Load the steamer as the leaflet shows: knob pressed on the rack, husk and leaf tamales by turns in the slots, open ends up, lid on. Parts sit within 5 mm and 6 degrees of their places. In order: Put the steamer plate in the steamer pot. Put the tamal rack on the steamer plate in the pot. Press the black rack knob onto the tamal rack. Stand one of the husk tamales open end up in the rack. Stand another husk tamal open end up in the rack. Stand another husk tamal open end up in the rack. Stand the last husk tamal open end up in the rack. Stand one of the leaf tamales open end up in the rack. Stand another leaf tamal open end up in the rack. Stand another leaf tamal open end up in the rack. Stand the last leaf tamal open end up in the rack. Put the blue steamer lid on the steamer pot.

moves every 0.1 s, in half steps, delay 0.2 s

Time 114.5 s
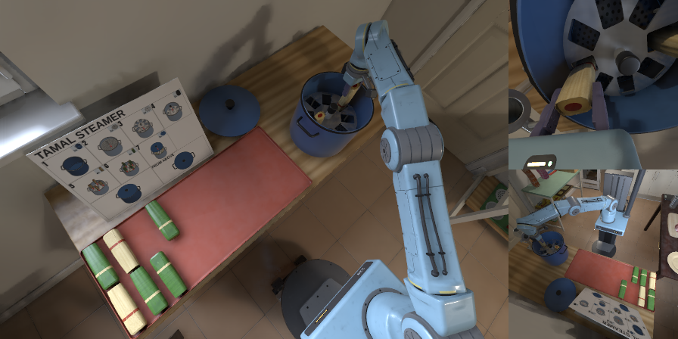C568 R592664386508599492414502449042e592610309

R500510500
R500510500
R502510501498500499500
R500510500
R502510501
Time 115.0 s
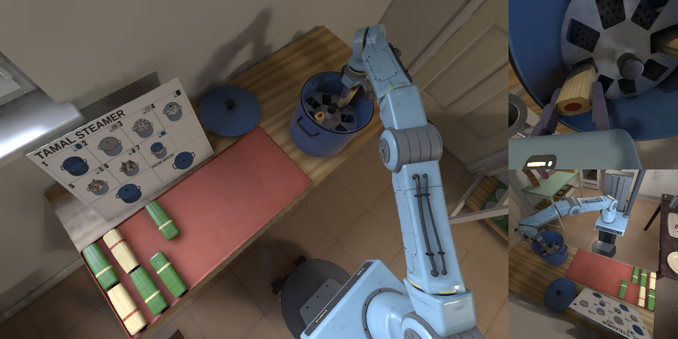C568 R592667386508599492414502449042e592611309

R500510500499500502500
R500510500
R501510502
R500510500
R500510500
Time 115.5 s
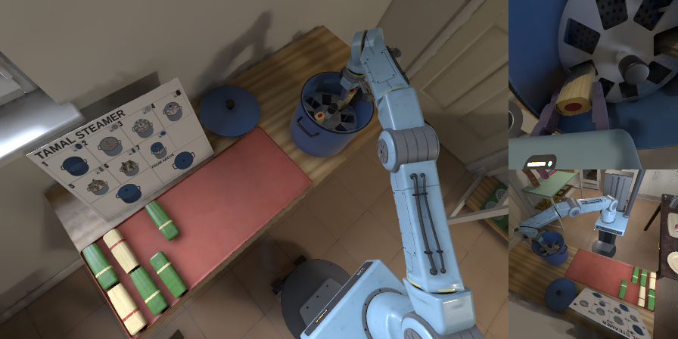C568 R592669386507599491414501449042e592613310

R500510500
R500510500
R500510500
R500508500
R500508500
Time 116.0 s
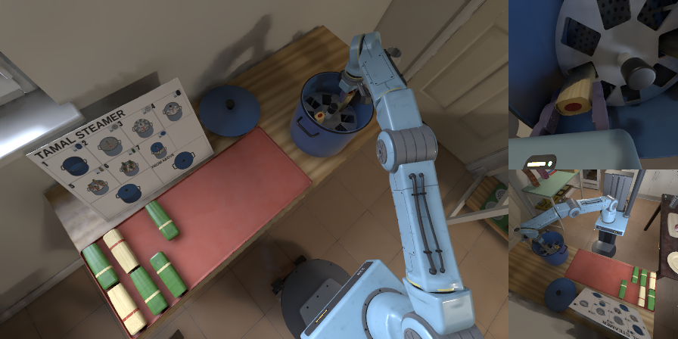C568 R592672386507599491414501449042e592614310

R500508500
R500498500
hold
hold
hold
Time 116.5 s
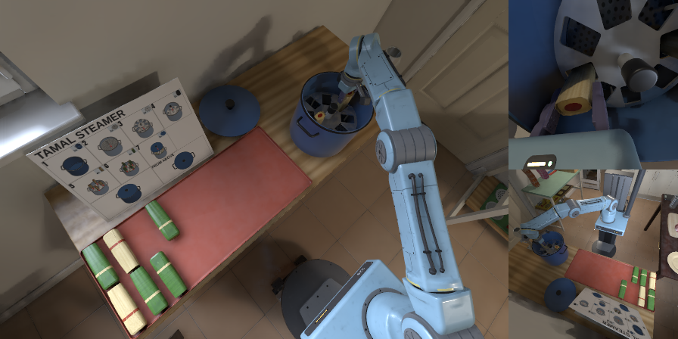C568 R592673387507599491414501449042e592614310

R500500500
hold
R500500500500500500514
R500500500500500500504
hold
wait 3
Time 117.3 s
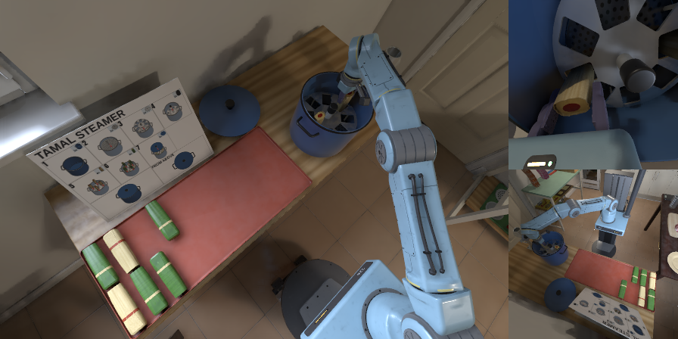C568 R591673386507599491414501449044e591614310

R504492501
R502482501
R502464501
R502450501
R502444501
R504448501
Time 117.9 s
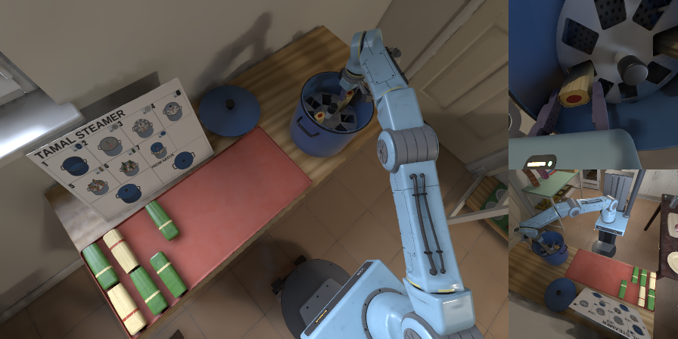C568 R591668386507599491414501449045e592613309

R502460501
R501476498
hold
R500496500
hold
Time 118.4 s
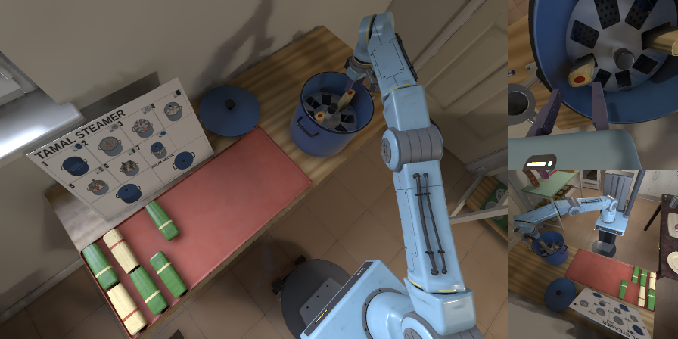C568 R592658386507599491414501449046e593611309

hold
R488496484500492500503
R476492468500482500508
R462486450499476502500
R459486441499472502500
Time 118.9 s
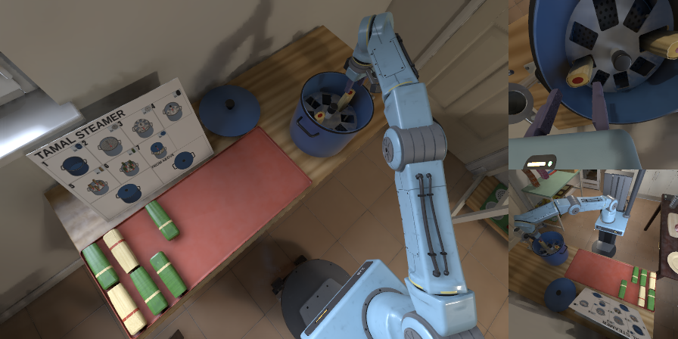C568 R590657384507599491416501445053e592609308

R454486435499468502500
R447484429500464500500
R446486427498464499500
R445486424498462499500
R444488426500462500500
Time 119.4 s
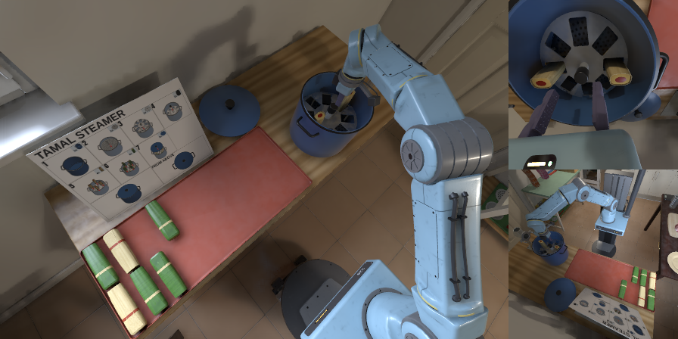C568 R576653365508599493439500421054e582580291

R444490426500462500500
R442492425500462500500
R443494428500462500500
R442496427499462498500
R441500429499462498500
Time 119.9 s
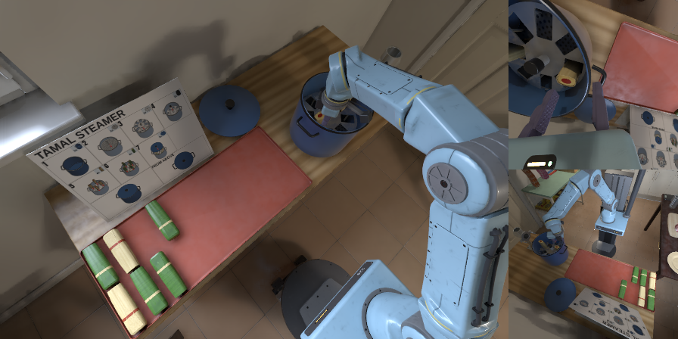C568 R563651347510599496467500406054e578569278

R439504429500462500500
R443506430500464500500
R439510429501462498500
R438514433499462498500
R438520433499462498500
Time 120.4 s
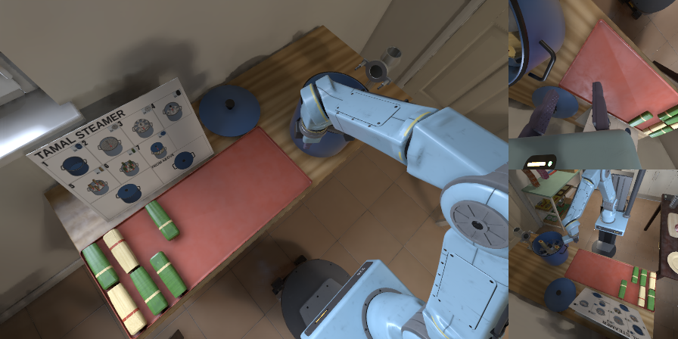C568 R547652327512599500502500400054e574561266

R438524433501464498500
R439526431501462498500
R436528432501462498500e466502472
R437532435501462498500
R437536435501462498500
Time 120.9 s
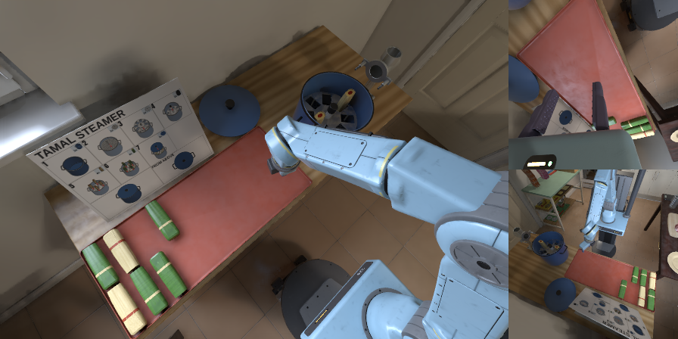C568 R530658309513599505537500407054e568559258

R439534437502464499500
R434534438502464499500
R432530439503462497500
R432528439503462497500
R432528439502462499500
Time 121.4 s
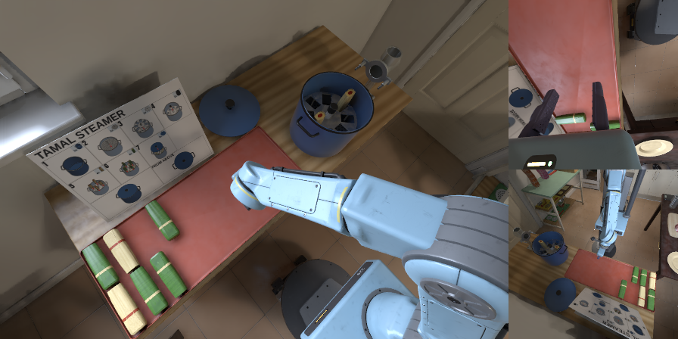C568 R513667291513599511567500426054e558562252

R431528441502462499500
R431530443502464499500
R428530440502462499500
R429530443502462499500
R428530444502462501500
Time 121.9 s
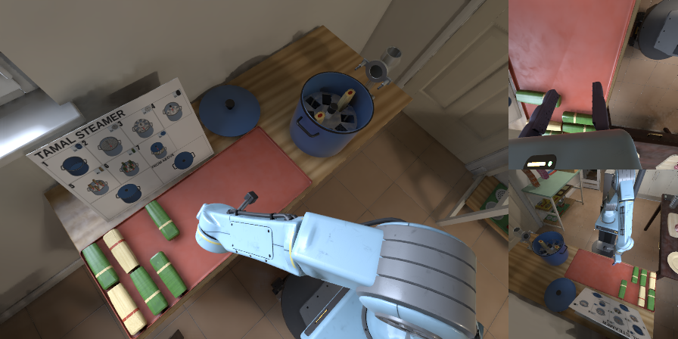C568 R494675275510598518589500454054e546568247

R428530444502464501500
R428530444502462499500
R425530443504462499500
R424530445504462501500
R426528446501462502500
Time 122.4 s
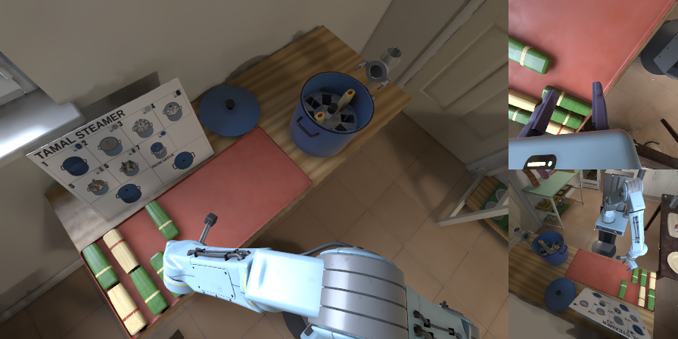C568 R474683260504597522599499489054e533577241

R423528447502462501500
R425524450502464501500
R426524446502462501500
R425522448501462502500
R423520447501462502500
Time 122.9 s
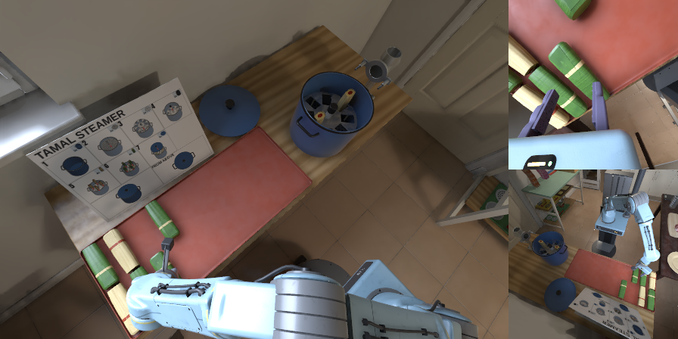C568 R454690245495597524597499524054e522590235

R423518447502462501500
R423514447500462500500
R433512452499466502500
R448510463499474502500
R469506477499484502500
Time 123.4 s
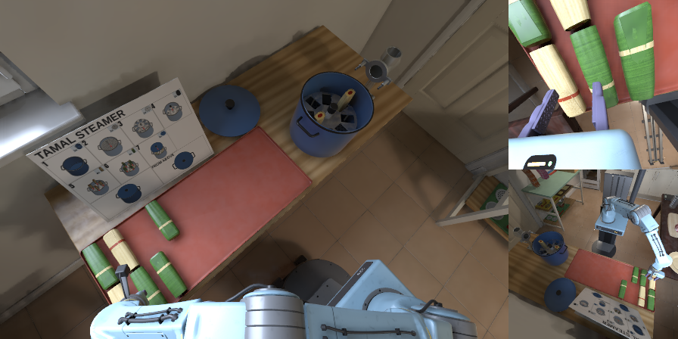C568 R432696230485597521581499559054e511609227

R486502492
hold
R500500500
hold
R500504500501500498500
R500508500497500497500
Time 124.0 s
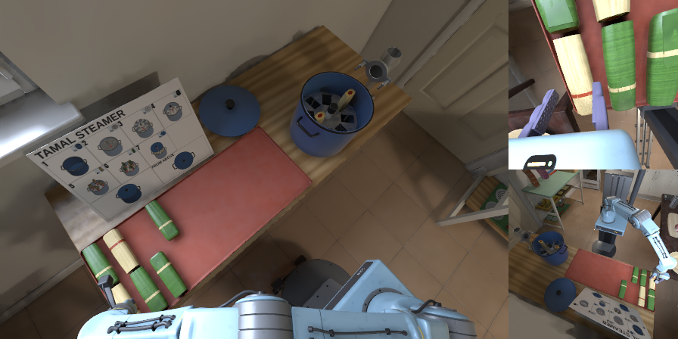C568 R428696227483597520577500564054e510613225

R498516499491500493500
R499526502486500490500
R498532501488500490500
R496532499493500494500
R497528497
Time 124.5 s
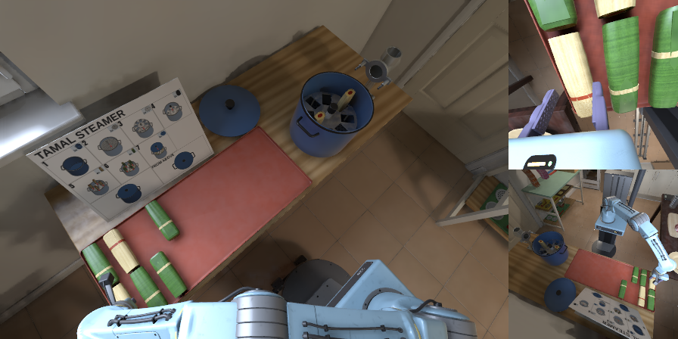C568 R427700227488598514576500564054e509619227

R497520497
R496510499500500500500
R498506499500500500503
hold
hold
